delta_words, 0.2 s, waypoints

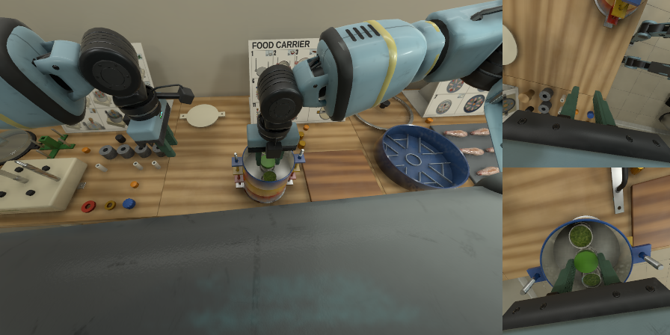R 46 394 248, 0 100 0, 100 0 6, 41. L -207 349 261, 1 100 0, 10 0 -100, 27. Base. Head -6 60. Camera 551, 0 87 50, 100 0 0

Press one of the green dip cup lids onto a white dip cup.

R up 2 near 1 close 10 L right 0 B500500500 E501500
